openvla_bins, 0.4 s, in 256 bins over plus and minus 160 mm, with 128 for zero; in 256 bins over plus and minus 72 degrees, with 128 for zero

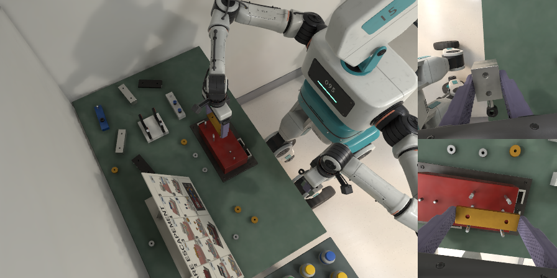R 29 -61 1309, 2 42 91, -48 -79 38, 104. L 355 157 1182, 1 42 91, -82 52 -23, 40. Base. Camera 2118, -1 -42 -91

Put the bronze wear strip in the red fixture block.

128 130 132 128 128 128 188 131 127 127 128 128 129 0 128 128 128
